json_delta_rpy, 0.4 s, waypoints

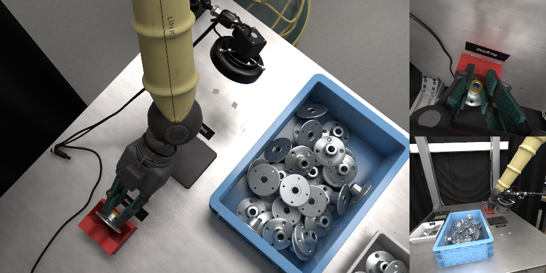R 867 -218 856, 58 -43 -70, 59 80 0, 22. Camera 930 -60 1697, -24 -2 -97, -7 100 0

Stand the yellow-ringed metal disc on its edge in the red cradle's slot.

{"arm": {"position": {"x": -0.2, "y": 0.1, "z": 0.3}, "rotation": {"roll": -0.1, "pitch": 0.0, "yaw": 0.0}, "grip": 0.28}}
